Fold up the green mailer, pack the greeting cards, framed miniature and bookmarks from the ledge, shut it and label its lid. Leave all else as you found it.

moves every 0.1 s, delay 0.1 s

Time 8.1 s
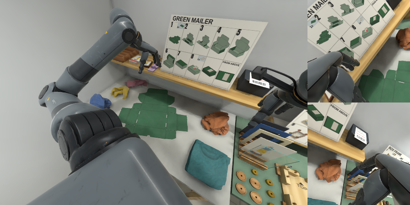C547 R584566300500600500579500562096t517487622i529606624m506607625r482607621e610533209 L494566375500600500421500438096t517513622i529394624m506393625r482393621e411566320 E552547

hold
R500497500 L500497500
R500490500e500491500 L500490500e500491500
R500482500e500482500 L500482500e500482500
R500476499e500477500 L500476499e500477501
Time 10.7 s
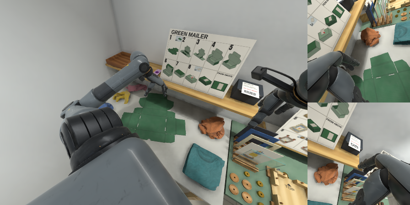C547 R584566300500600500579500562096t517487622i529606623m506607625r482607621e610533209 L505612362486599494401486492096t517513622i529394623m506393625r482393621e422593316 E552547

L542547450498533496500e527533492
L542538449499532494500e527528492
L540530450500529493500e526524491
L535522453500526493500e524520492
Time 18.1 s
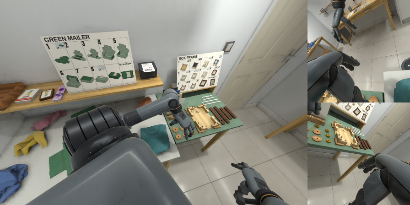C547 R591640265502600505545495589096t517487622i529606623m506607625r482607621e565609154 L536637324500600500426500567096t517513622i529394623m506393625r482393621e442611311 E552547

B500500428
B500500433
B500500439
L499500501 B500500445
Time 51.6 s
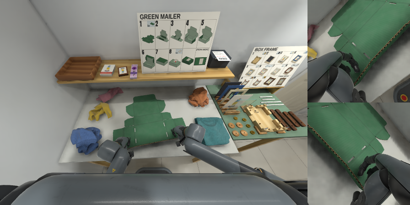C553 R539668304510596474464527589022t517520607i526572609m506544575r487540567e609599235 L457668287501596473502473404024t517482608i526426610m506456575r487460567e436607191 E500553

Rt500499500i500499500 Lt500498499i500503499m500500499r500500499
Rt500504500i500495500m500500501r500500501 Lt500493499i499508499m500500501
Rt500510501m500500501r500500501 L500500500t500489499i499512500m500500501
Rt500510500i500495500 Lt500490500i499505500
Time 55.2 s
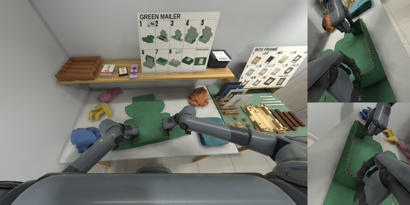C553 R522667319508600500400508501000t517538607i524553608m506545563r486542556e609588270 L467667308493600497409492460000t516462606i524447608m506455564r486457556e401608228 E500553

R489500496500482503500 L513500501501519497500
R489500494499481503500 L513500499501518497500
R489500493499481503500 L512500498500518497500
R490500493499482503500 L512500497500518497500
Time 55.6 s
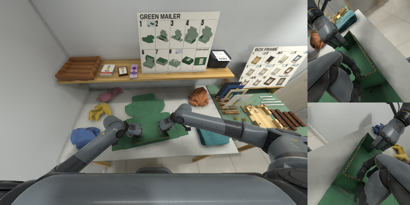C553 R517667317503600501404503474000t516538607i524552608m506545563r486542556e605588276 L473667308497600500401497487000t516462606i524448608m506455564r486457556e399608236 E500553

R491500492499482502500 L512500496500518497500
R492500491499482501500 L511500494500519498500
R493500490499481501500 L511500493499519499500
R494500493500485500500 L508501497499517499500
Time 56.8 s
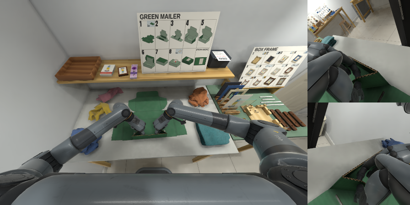C553 R510667319500600500411500454000t516538607i524552608m506545563r486542556e597590284 L475668316500600500407500537000t517462607i524448608m506455564r486457556e401606260 E500553

R498500500
R499500501501502500500t502505498i500497498 L500501502500498500500t501496498i500504498
R501500503501506500500t500501500i500499500 L498501504500494500500t500499500i500501500
R503500505500510500500t500499500i500501500 L496501505500490500500t500501500i500499500
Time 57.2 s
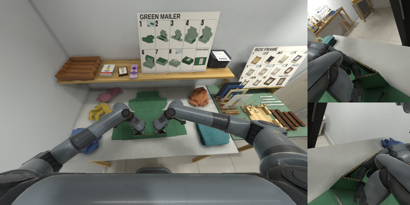C553 R510667319500600500410500457000t516537607i524552609m506545563r486542556e598590283 L475668317501600499406501534000t517463607i524448608m506455564r486457556e401606259 E500553

R504500506500511500500t500498500i500502500 L494500506500488500500t500502500i500498500
R505500506500512499500t500500499i500500499 L494500505501487501500t501500500i500499500
R508500506501515498500t500499500i500501500 L491499505501485502500t500501500i500499500
R510499506501518498500t500496500i500503500 L489499505500482503500t500503500i500497500e498502483
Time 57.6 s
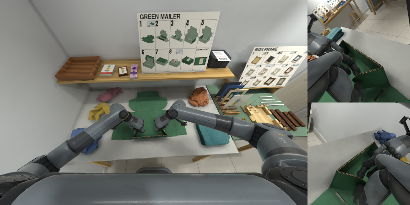C553 R512667321501600500403501475000t516536607i524553608m506545563r486542556e601590279 L472667319499600500401499515000t517464607i525446608m506455564r486457556e399606254 E500553

R510499505501519498500t501489500i501511500m500499505r500499504 L489498504500481503500t500510502i501489501m500501504r500501504e499503482
R511499505501519497500t501496500i501505500r500499505 L490498503500481503500t500503500i500495500m500501505r500501505
R512500503500519497500t501494500i501508500m500499507r500499505 L489499502500481503500t500507501i501492501m500500506r500502506
R513499502500519497500t500496501i500506501m500500506r500499505 L488499501500481503500t500503499i500496500m500500506r500501505
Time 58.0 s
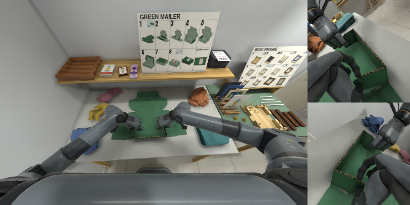C553 R517667324505600499400505503007t517529607i525561608m506544569r487541561e605590273 L467667321495600498401495486007t517470608i525438608m506456569r487459561e399607247 E500553

R513499501500519497500t500492501i501509501m500500505r500499505 L487499500500481503500t500508501i501492501m500500505r500501505
R512497500500518497500m500500503 L487497499500482503500m500500504
R510491499500516497500t500498500m500500502r500500502 L490492498499485503500t500503500
R508483498500512497500r500500501 L492484497499488503500r500500501
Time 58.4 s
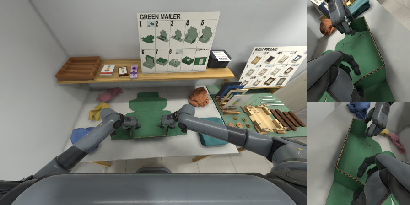C553 R522665324509600497405510529019t517522608i526570609m506544574r487540566e609591267 L462665320492600496408491461018t517478608i526431609m506456574r487460566e398607239 E500553

R504471498 L495472498m500500501
R502465505500503501500 L497467505501498499500
R504475522501504504500 L495477522502496496500
R505490537502506507500 L491491538503494494500e506504516
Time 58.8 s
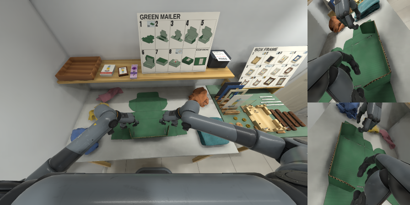C553 R524653327508600497407508537018t517523608i526570609m506544575r487540566e612586267 L460654324493600497412492454018t517477608i526431609m506456575r487460567e396606240 E500553

R506498545503506507500 L489499545504494493500e508506519
R509503545503505506500 L486503544503494494500e507503519
R513509542503504505500 L482509540503496496500e505501520
R516517538502503504500 L479516536502498497500e505500521
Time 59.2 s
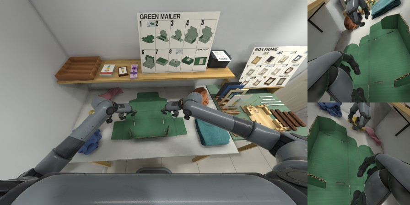C553 R528654345498600501410498544018t517523608i526570609m506544575r487540566e609587271 L454655342502600501415502447018t517477608i526431609m506456575r487460567e399607248 E500553

R516525533501501503500 L481524530501499496500
R514532527500500504500 L484530526501499495500
R508538519500500507500 L490537518501499494500
R504536511500501508500 L496536510501500493500
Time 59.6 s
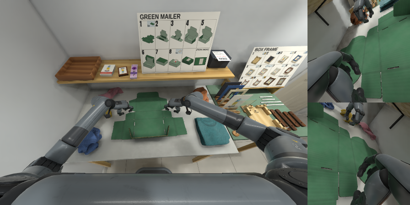C553 R533667357491600501411491545018t517523608i526570609m506544575r487540566e602591276 L448668353509600501417508446018t517477608i526431609m506456575r487460567e403608256 E500553

R501521503 L499521504501500495500
R500506500501500501500 L500506500
hold
hold
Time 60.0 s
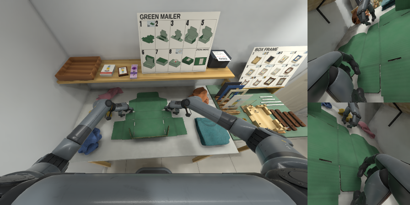C553 R533673359487599501412488545018t517523608i526570609m506544575r487540566e599594277 L448673354514599502417513446018t517477608i526431609m506456575r487460567e405609258 E500553

hold
R499506500500499500500 L498505497500499500500
R497511500500498500500 L497510493500498500500
R497511500 L499511494
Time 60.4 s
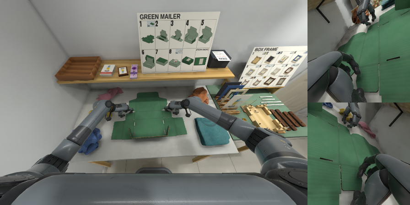C553 R533675359487599501411488544018t517523608i526570609m506544575r487540566e598595277 L447676353514599502418513445018t517477608i526431609m506456575r487460567e405609256 E500553

R496508500 L502509498
R493505500 L506505501
R491502499500500501500 L509503500
R493501499499500506500 L507502500500500495500
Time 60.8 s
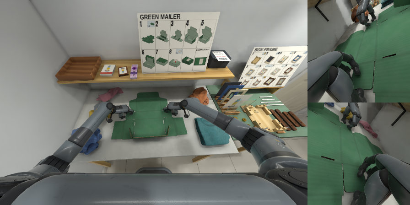C553 R531677359487599501411488544019t516521608i526570609m506544575r487540566e596596279 L448677353513599503418512444019t516478608i526431609m506456575r487460567e406610257 E500553

R495500499499500512500t502502500 L505501500500500488500t502498500
R496500500499500515500t503503499 L503501501501500485500
R497499500498500515500 L503500501501500485500t504497499
R496498500498500515500t504504499 L504499500501500485500
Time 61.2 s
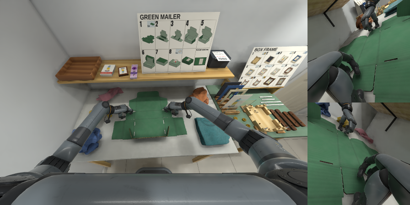C553 R531676359470595500414473544020t515520608i526570609m506544575r487540566e594599277 L448676353530595504421527444020t515479608i526431609m506456575r487460567e407611257 E500553

R496496500499500514500t504505498 L505498500501500486500t504496499
R496495499499500513500t505505498 L505497500501500487500
R495495499499500513500t505506498 L505496500501500487500t504495498
R495496499t504506498 L506496500500500491500t504495498
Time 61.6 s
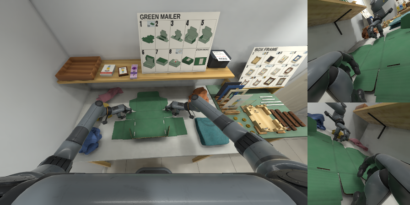C553 R531673359453588498420459544019t517521607i526570609m506544575r487540566e591602275 L448674353546589505427541445020t516479608i526431609m506456575r487460567e409611257 E500553

R494496499e500499501 L507496500t504494498
R493494498t504506499 L507494500
R491494499 L507493500t504494499
R491494498 L508493500t504494499
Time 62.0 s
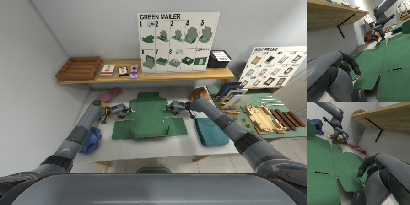C553 R531671359452588498421457544018t517522606i526570609m506544575r487540566e592601275 L449671353548587505428543445018t517478607i526431609m506456575r487460567e408611257 E500553

R490493498t503506500 L508493500
R489493498 L510493500t504494500
R488493499 L511493499t503495500
R487493499500500497500 L512493500500500503500
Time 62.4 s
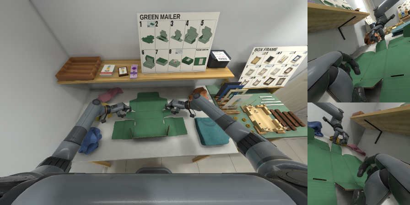C553 R527668358451587498421457544014t519526606i526570609m506544575r487540566e594600275 L451668353549587505429543445014t520474606i526431609m506456575r487460567e408611256 E500553

R490491501501500494500t501501501 L510492501500499507500t498501501
R489488499500500495500t498497501 L512489500t497504502
R487488499t497495501 L514488500500500502500
R485489499 L516489501
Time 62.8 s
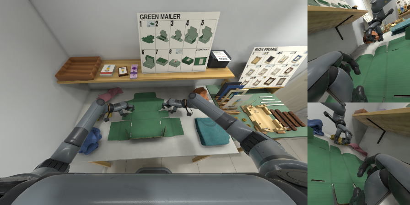C553 R523663358457590498419462544015t519525607i526570609m506544575r487540566e596598276 L456664353543590505426538444016t518476608i526431609m506456575r487460567e407611255 E500553

R483492499500501500500 L518492503500499500500t499502500
R480496499499504500500e500497504 L521496503498496500500
R477501500497507500500e499497505 L523500503497493500500
R476505500496509499500 L524504503496491500500
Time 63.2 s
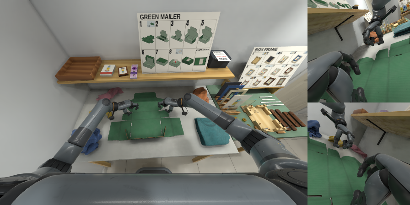C553 R514662358457590498421463549017t517523608i526570609m506544575r487540566e596597277 L465662354543590505429537440018t517477608i526431609m506456575r487460567e409612254 E500553

R475508500496510498500 L524509503496490501500
R477511500496511496500 L523512504496489503500
R479514500497511495500 L521515504496489504500
R483516500497511495500 L516517503496489505500
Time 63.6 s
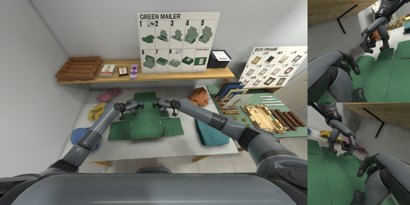C553 R504666358461592499428471563017t517523608i526570609m506544575r487540566e593597280 L475667356539592505438530427018t517477608i526431609m506456575r487460567e415615254 E500553

R489513500498509495500 L510514501497491505500
R504490498501501495500 L496491497500499506500
R520467496503492494500 L480468492502508507500
R534462491504488492500 L468463486503513508500
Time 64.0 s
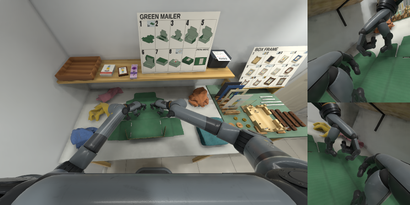C553 R506663357469595500427476564017t517523608i526570609m506544575r487540566e595596279 L473664355530595505438524425018t517477608i526431609m506456575r487460567e414615252 E500553

R542472485504487491500 L461472481502513509500
R547486481503488491500 L455486477501512509500
R550498479502489491500 L452497474501511509500
R550508478501491493500 L453507471501510507500
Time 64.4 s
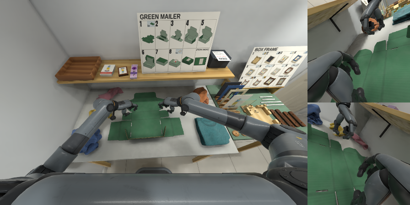C553 R525656350481598501415483550017t517523608i526570609m506544575r487540566e609583275 L454657346518598503423516438018t517477608i526431609m506456575r487460567e400608247 E500553

R549514478500493495500 L455512470500507505500
R547520477500496497500 L457518470500504503500
R544525476500498499500 L461523471
R539532476e508498482 L465531473
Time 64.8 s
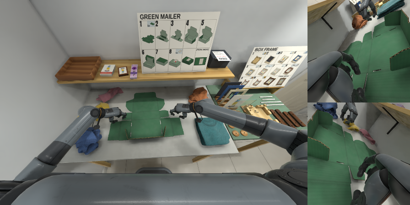C553 R545664341486599501411487544017t517523608i526570609m506544575r487540566e617577266 L436664333514599503418513444018t517477608i526431609m506456575r487460567e392602235 E500553

R532535480 L471534476
R519524489 L484524485
R506509496 L495509496
L499501500
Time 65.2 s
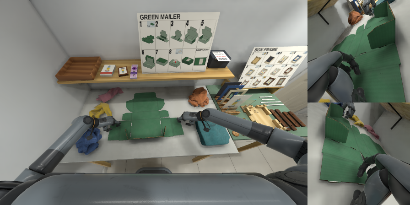C553 R554674335486599501411487544017t517523608i526570609m506544575r487540566e617579262 L428674326514599503418513444018t517477608i526431609m506456575r487460567e392602230 E500553

hold
hold
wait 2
L500499501
hold
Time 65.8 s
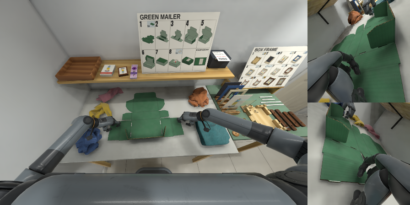C553 R554674335486599501411487544017t517523608i526570609m506544575r487540566e617579262 L428674326514599503418513444018t517477608i526431609m506456575r487460567e392601230 E500553

hold
hold
R490486510500500501500 L503487509500500498500
R480475520500500503500 L507477519500500496500
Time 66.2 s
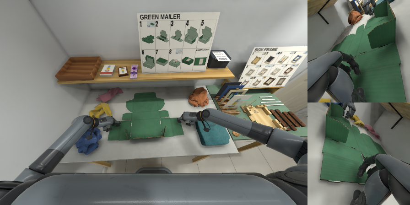C553 R552672337485599501411486544017t517523608i526570609m506544575r487540566e617579263 L429672328515599503419514444018t517477608i526431609m506456575r487460567e392601232 E500553

R472480528499499506500 L510481530500500495500
R467492533499499507500 L512492536500500493500
R464497536500500507500 L514498540500500492500
R465501533500500507500 L515503538501500492500
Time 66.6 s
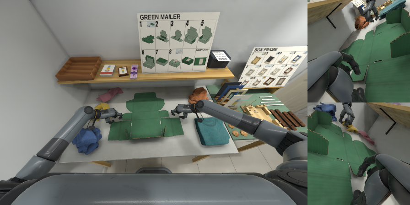C553 R539666350476597500412479543017t517523608i526570609m506544575r487540566e610585272 L434667342524597503420521444018t517477608i526431609m506456575r487460567e395604244 E500553

R467511527499500508500 L515515530501500492500
R471520519499500508500 L514525519501500493500
R481519510500500505500 L510522509501499496500
R491512503 L506513503
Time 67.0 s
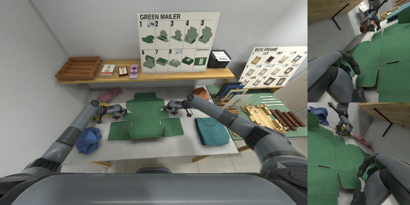C553 R526672358466594498415470543017t517523608i526570609m506544575r487540566e596595279 L440675351533594504423530444018t517477608i526431609m506456575r487460567e403608255 E500553

R495506499e497501502 L506505499
R494502497501501501500e500500502 L508500499500500499500
R495498499500500505500e498504498 L507498499500500495500
R496496500499500509500 L504496500501500491500t500499500
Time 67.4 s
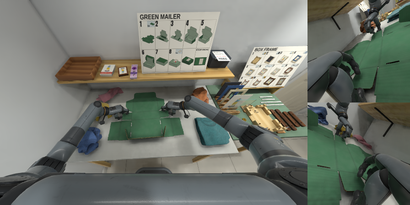C553 R524673358464593499416468543018t517522608i526570609m506544575r487540566e595595280 L442675352536593504424532444019t516478608i526431609m506456575r487460567e404609256 E500553

R496494499499500511500 L504492500501500489500
R494492498499500510500 L506488501501500490500t502498500
R493490499499500507500 L508486501501500493500
R492489499500500504500t502501500 L509487500500500496500
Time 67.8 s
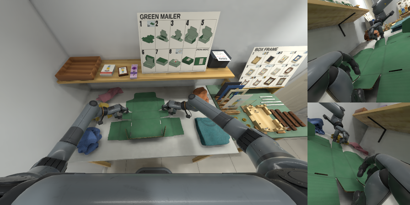C553 R522670358452588498421458544018t517523608i526570609m506544575r487540566e593598278 L445670352548588506429542444018t517478608i526431609m506456575r487460567e405610256 E500553

R492488500500500500500 L508487501500500500500t501498499
R490487499500500497500 L509486501500500503500t501499499
R488486499500500496500 L512486500500500504500
R486487498501500496500 L515487500499500504500
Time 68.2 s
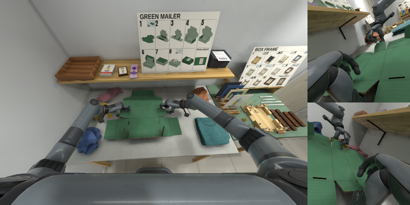C553 R518664358454589498419460544018t517522608i526570609m506544575r487540566e596596278 L449665352545589505428540444017t518477607i526431609m506456575r487460567e404609254 E500553

R484489499 L518489500t500499500
R483492499500501499500e501493507 L520492502500499501500
R482497499498504500500 L526496503499497500500
R482501500497507499500t500501500 L530500504497493500500
